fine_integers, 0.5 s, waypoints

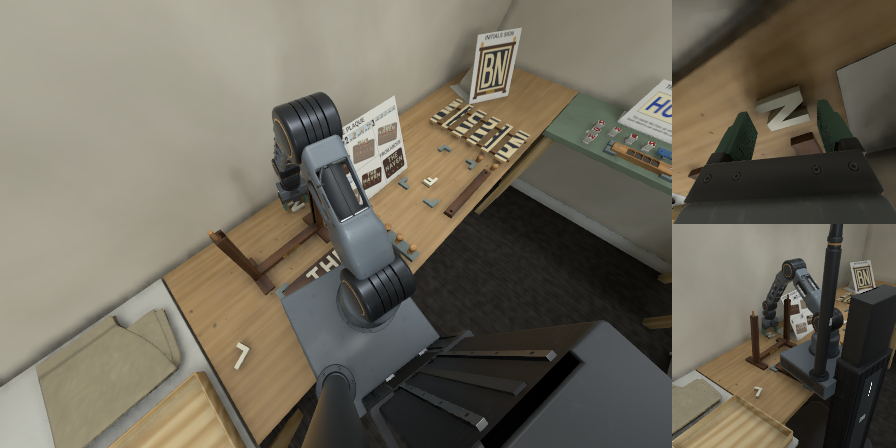R 516 3 788, 0 1 -100, -8 -100 -1, 75. Base. Head -31 60. Camera -3 132 1497, 43 -26 -87, -52 -86 0
51625,257,78818,-31337,1314,35,7479,0,0,0,-5440,10476

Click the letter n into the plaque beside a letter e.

51647,297,77178,-31337,1317,35,7479,59,0,0,-5439,10476
